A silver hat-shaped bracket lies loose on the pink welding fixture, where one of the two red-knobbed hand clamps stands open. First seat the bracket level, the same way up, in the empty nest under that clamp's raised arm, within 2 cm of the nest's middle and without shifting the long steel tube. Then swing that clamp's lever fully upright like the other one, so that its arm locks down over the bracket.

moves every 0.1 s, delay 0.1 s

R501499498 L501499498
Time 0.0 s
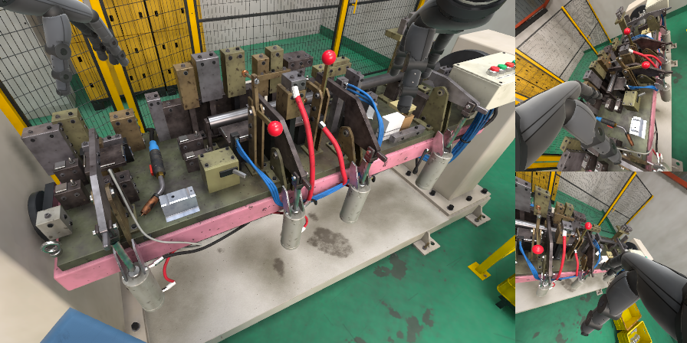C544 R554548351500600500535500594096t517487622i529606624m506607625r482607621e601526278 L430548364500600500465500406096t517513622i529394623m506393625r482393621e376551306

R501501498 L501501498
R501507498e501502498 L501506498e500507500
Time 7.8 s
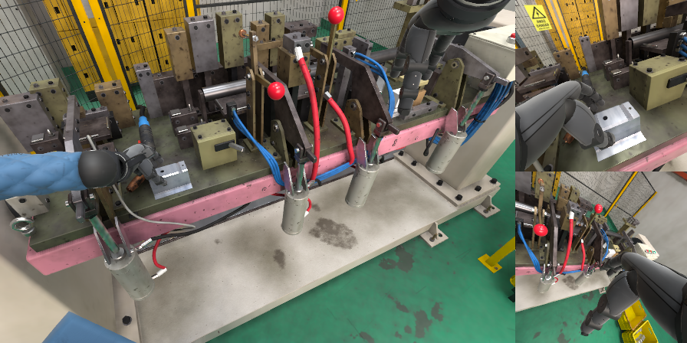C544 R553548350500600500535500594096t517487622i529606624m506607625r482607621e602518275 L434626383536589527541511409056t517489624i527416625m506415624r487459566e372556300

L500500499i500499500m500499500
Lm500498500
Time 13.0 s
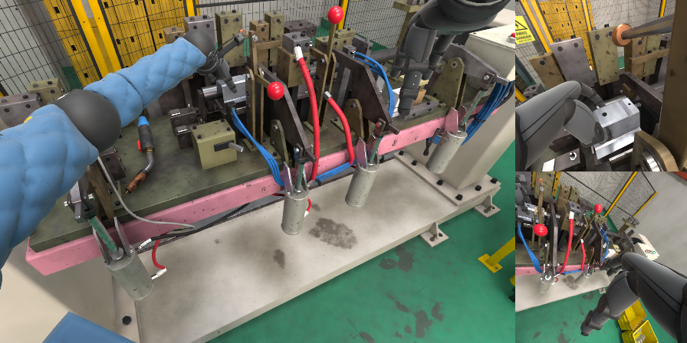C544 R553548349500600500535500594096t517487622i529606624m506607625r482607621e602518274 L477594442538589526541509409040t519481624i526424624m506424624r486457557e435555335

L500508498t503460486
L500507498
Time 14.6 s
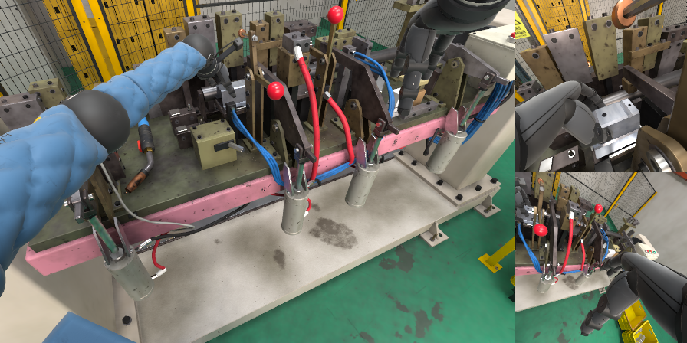C544 R553548349500600500535500594096t517487622i529606624m506607625r482607621e602518274 L477596443539589523540506408040t517481624i526424624m506424624r486457557e439554335

hold
L500499497
L499501497501500500500
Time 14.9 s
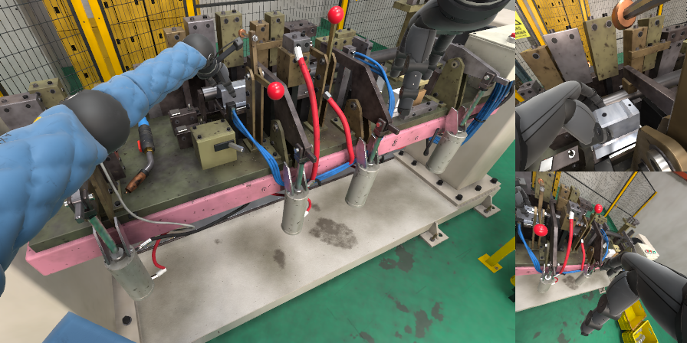C544 R553548349500600500535500594096t517487622i529606623m506607625r482607621e602518274 L477596443538589523540506408040t517481624i526424624m506424624r486457557e439555335

L499503497502500500500t504460485i499518496
L500503496503500501500e498502500
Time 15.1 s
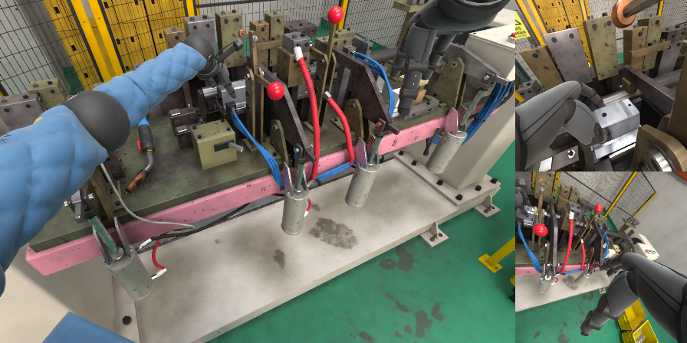C544 R553548349500600500535500594096t517487622i529606623m506607625r482607621e602518274 L477597443539589523540507409040t517481624i526424624m506424624r486457557e438556335

Le499500500
hold
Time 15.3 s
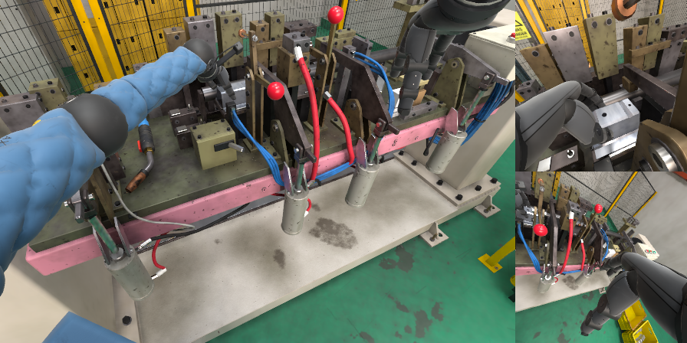C544 R553548349500600500535500594096t517487622i529606623m506607625r482607621e602518274 L477598443538589525540509409040t517481624i526424624m506424624r486457557e437556335

hold
hold
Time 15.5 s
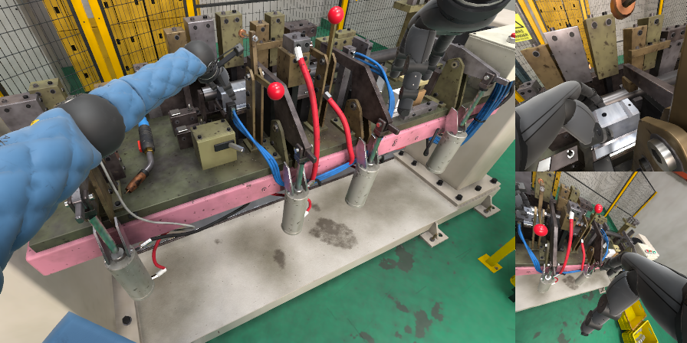C544 R553548349500600500535500594096t517487622i529606623m506607625r482607621e602518274 L477598443538589525540509409040t517481624i526424624m506424624r486457557e437556335

hold
hold
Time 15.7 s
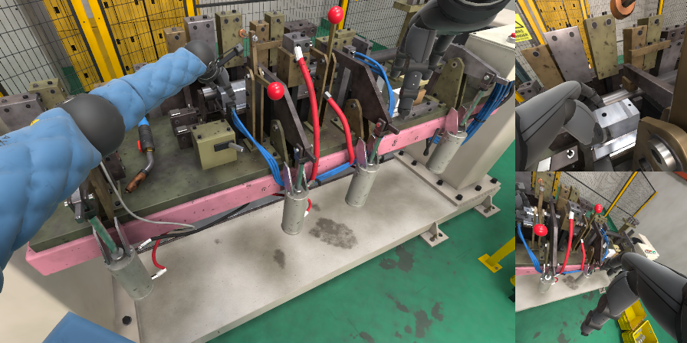C544 R553548349500600500535500594096t517487622i529606623m506607625r482607621e602518274 L477598443538589525540509409040t517481624i526424624m506424624r486457557e437556335

L501498497
hold
hold
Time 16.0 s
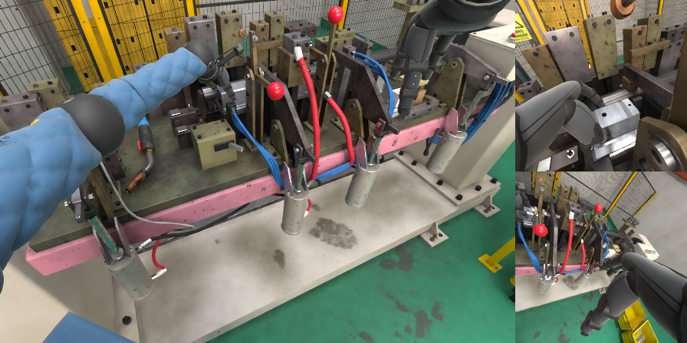C544 R553548349500600500535500594096t517487622i529606624m506607625r482607621e602518274 L477598443538589525540509409040t517481624i526424624m506424624r486457557e437556335

hold
Lt502479495i499509498m500511497
Lt501500500i500501500m500501500
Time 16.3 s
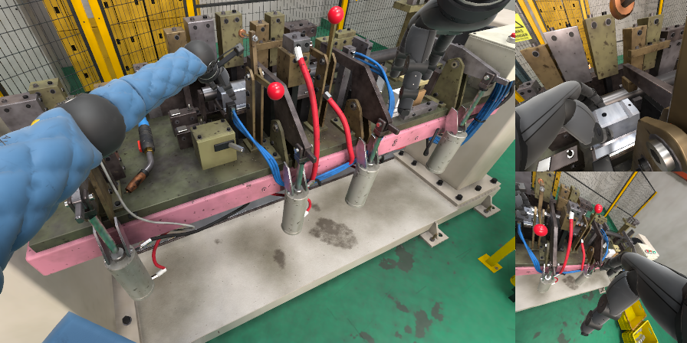C544 R553548349500600500535500594096t517487622i529606624m506607625r482607621e602518274 L477598443538589525540509409041t517482624i526424624m506424624r486457557e437556335

Lt500501500i500499500m500499500
Lt500501500i500498500m500498500
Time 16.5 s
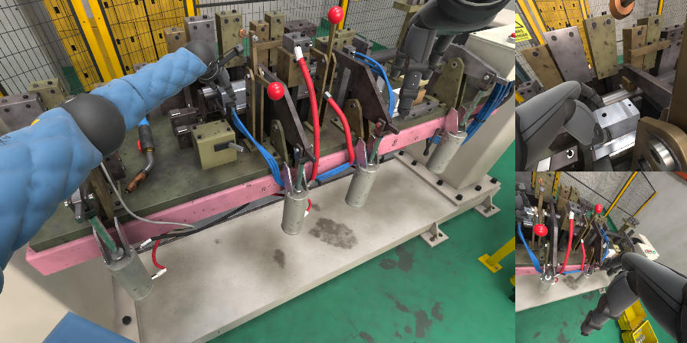C544 R553548349500600500535500594096t517487622i529606624m506607625r482607621e602518274 L477598443538589525540509409044t517484624i526423624m506423625r486457557e437556335

Lt500501500i500498500m500498500
Lt500501500i500497500m500498500
Lt500509499i501492500m500493500r500501504
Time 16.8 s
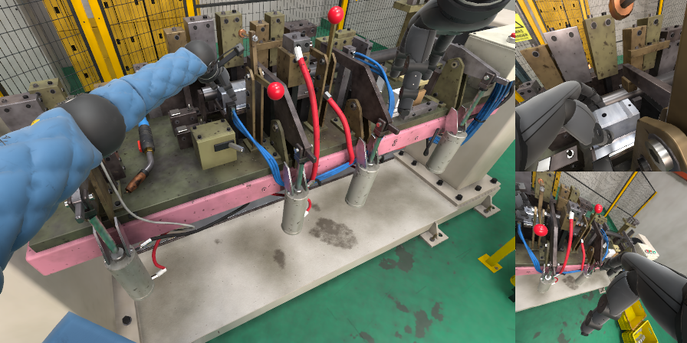C544 R553548349500600500535500594096t517487622i529606624m506607625r482607621e602518274 L478598443538589525540509409047t517485624i526421624m506421625r486457557e437556335

Lt500510499i501490500m500491500r500501505
Lt500507500i501494500m500494500r500501505
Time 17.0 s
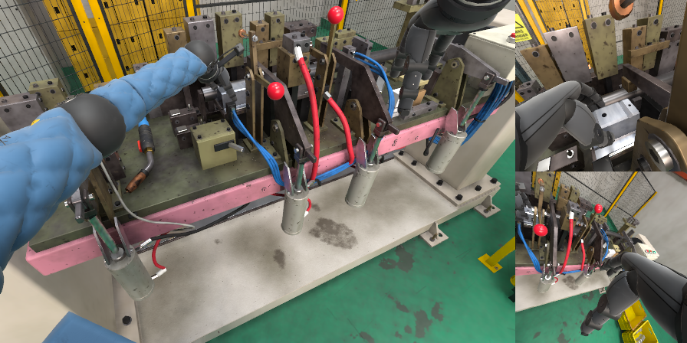C544 R553548349500600500535500594096t517487622i529606624m506607625r482607621e602518274 L477598443538589525540509409059t517491623i527415624m506416625r487458560e437556335

Lt500502500i500499500m500498500r500501505
Lr500501504
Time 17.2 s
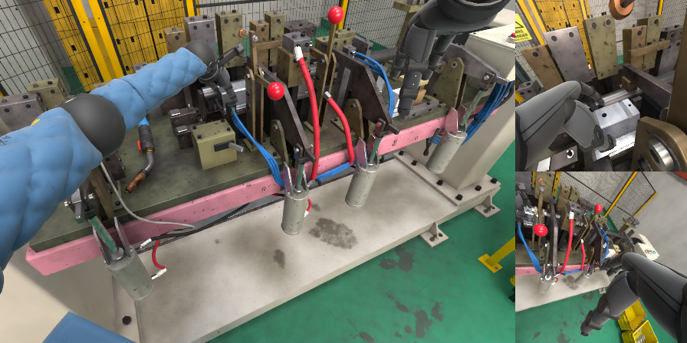C544 R553548349500600500535500594096t517487622i529606623m506607625r482607621e602518274 L477598443538589525540509409064t517494623i527413624m506413625r487458563e437556335

Lr500501504
L499493496r500501502
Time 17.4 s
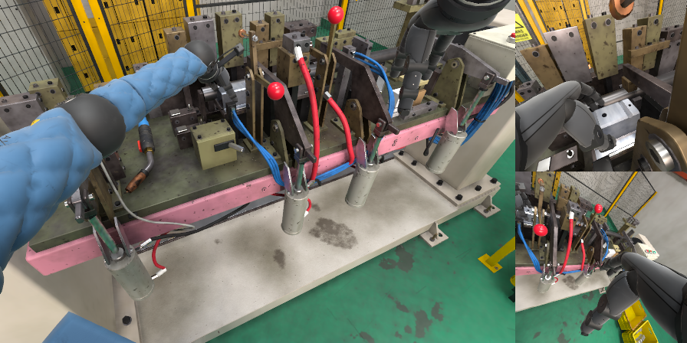C544 R553548349500600500535500594096t517487622i529606624m506607625r482607621e602518274 L477598443538589525540509409063t517493623i527413624m506413625r487459566e437556335

L497483495
L495472491502500500500
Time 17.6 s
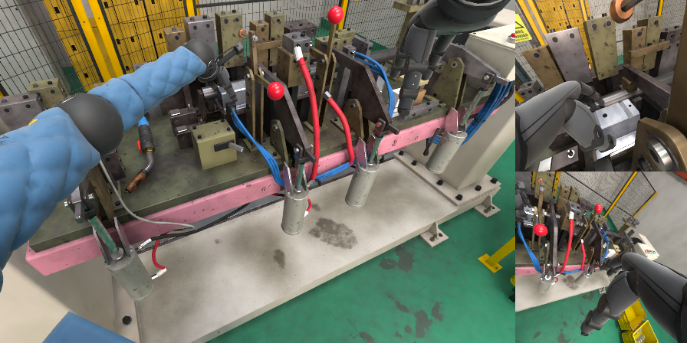C544 R553548349500600500535500594096t517487622i529606624m506607625r482607621e602518274 L477595442538589525540509409063t517493623i527414624m506414625r487460567e435555335

L493466484504501501500
L494467476506501501500
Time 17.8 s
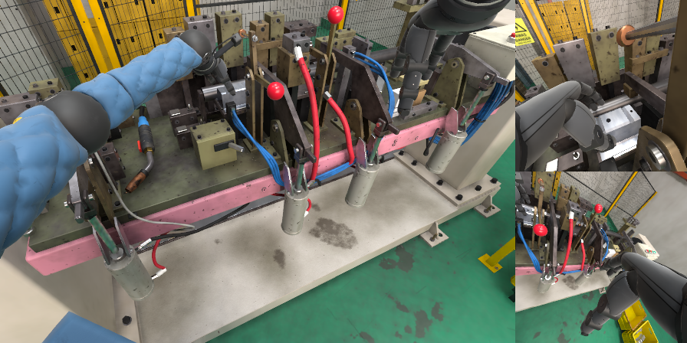C544 R553548349500600500535500594096t517487622i529606623m506607625r482607621e602518274 L475588439537588528539512409063t517493623i527414624m506414625r487460567e427554334

L499471470509501502500e463500492
L504475467512502502500e465501490
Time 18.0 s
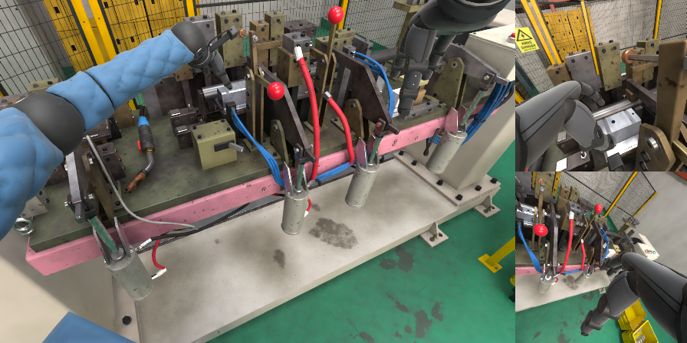C544 R553548349500600500535500594096t517487622i529606624m506607625r482607621e602518274 L475581433536587534539519410063t517493623i527414624m506414625r487460567e418555333

L510481464514503503500
L515485462515503503500
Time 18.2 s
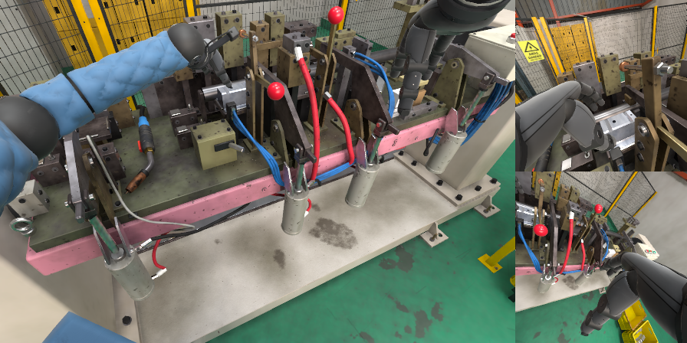C544 R553548349500600500535500594096t517487622i529606624m506607625r482607621e602518274 L476577426535583543537530412063t517493623i527414624m506414625r487460567e411555330

L518488461517503503500
L519489461518503503500
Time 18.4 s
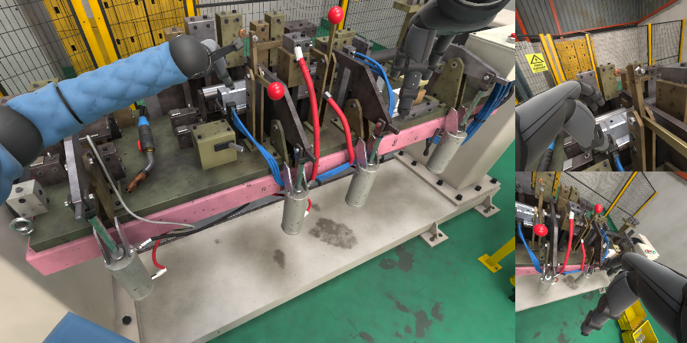C544 R553548349500600500535500594096t517487622i529606624m506607625r482607621e602518274 L480574418534578553534542416063t517493623i527414624m506414625r487460567e407558328

L520489461517503504500
L519489462517503504500e498509496
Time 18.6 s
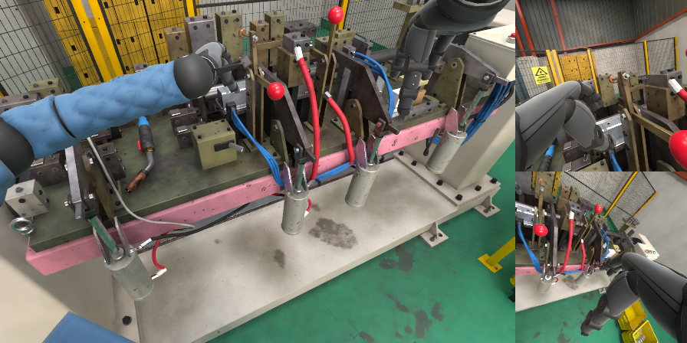C544 R553548350500600500535500594096t517487622i529606623m506607625r482607621e602518275 L484571410533571562531554422063t517493623i527414624m506414625r487460567e405560326

L519490463518503503500e500509497
L520491464518503503500t500499500i500501500m500501500e504512498
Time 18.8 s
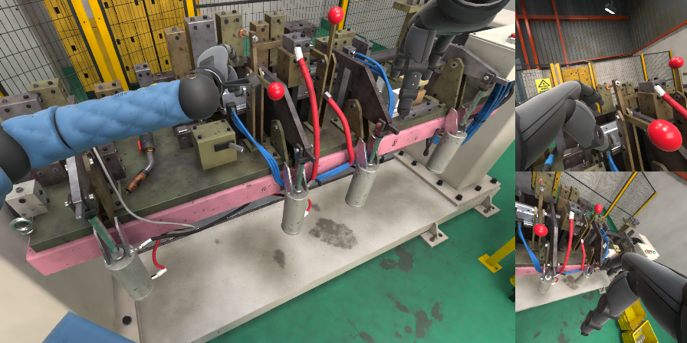C544 R553548350500600500535500594096t517487622i529606624m506607625r482607621e602518275 L487569403533563570528565429063t517493623i527414624m506414625r487460567e404562326

L522497468517502504500e509515500
L524503474517502504500t500497500i500503500m500502500e515517501
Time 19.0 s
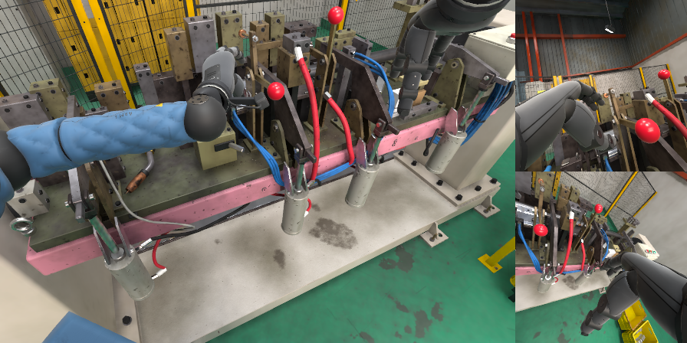C544 R553548350500600500535500594096t517487622i529606623m506607625r482607621e602518275 L492568396533554578525574438062t517493623i527414624m506414625r487460567e406565325

L528511485517503503500t500496500i500502500e521518502
L530518496516503503500t500490500i500505500m500504499r500500498
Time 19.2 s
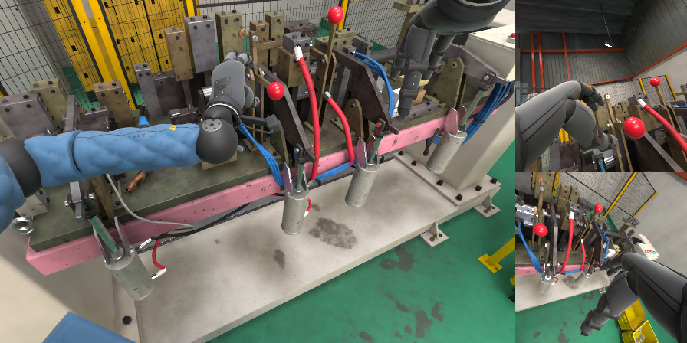C544 R553548350500600500535500594096t517487622i529606623m506607625r482607621e602518275 L497569393533544583522582448058t517491623i527416624m506415625r487460567e410569326

L527518508511502502500t500499500i500501500m500501500r500500501
L521513516505501501500t500493500i500504500m500504500r500500499
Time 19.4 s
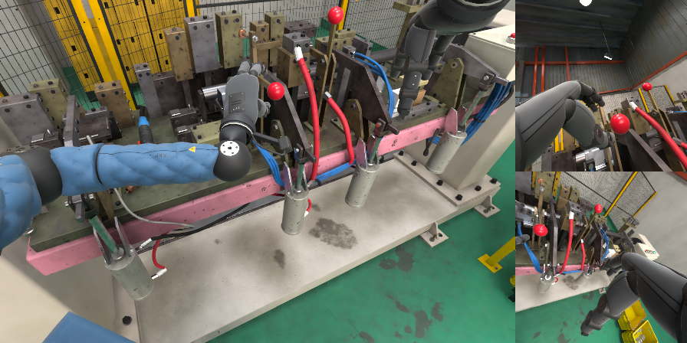C544 R553548350500600500535500594096t517487622i529606624m506607625r482607621e602518275 L504574394534537587520587455052t517486623i527418624m506417624r487460566e415573326

L515507518t500502500i500501500m500502500r500500501
L510504514
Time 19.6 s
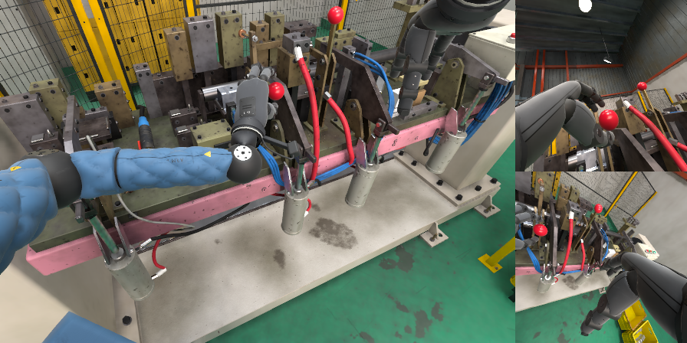C544 R553548350500600500535500594096t517487622i529606624m506607625r482607621e602518274 L507576399534536587520588456049t517485623i527419624m506419624r487460566e420574327

L505501507
hold
